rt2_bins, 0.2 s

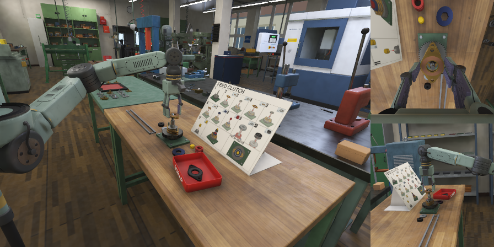R 772 173 1004, 0 0 -100, -100 -6 0, 55. Base. Camera 406 -575 1304, 46 80 -39, 87 -49 4

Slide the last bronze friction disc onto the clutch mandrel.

0 128 128 111 128 128 128 151 128 128 128
